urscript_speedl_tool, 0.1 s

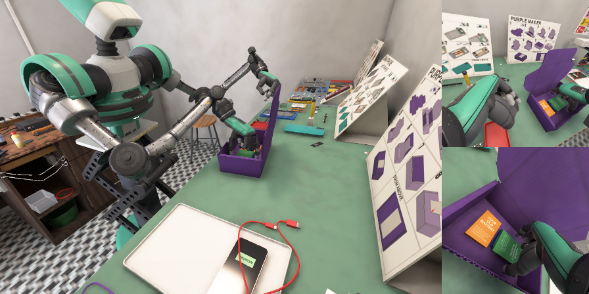R 52 364 587, -9 97 -24, 94 0 -35, 50, tips 15 2 125, 15 91 126, 6 43 74, -10 40 66, -21 39 59. L 167 238 810, -36 71 -61, -86 0 51, 0, tips 21 -44 81, 17 -48 124, 6 -43 75, -10 -40 67, -22 -38 60. Base. Camera 395, -4 49 87, 100 8 0

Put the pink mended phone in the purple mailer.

speedl(in_tool([-0.066, -0.005, -0.136, 0.02, 0.10, 0.04]), a=5) # right
rq_move(122) # right
set_thumb([0.000, 0.000, 0.000]) # right
set_index([0.000, 0.000, 0.000]) # right
set_middle([0.000, 0.000, 0.000]) # right
set_ring([0.000, 0.000, 0.000]) # right
set_little([0.000, 0.000, 0.000]) # right
speedl(in_tool([0.000, 0.000, 0.000, 0.00, 0.00, 0.00]), a=5) # left
rq_move(255) # left
set_thumb([0.000, 0.000, 0.000]) # left
set_index([0.000, 0.000, 0.000]) # left
set_middle([0.000, 0.000, 0.000]) # left
set_ring([0.000, 0.000, 0.000]) # left
set_little([0.000, 0.000, 0.000]) # left
set_base([0.000, 0.000, 0.00])
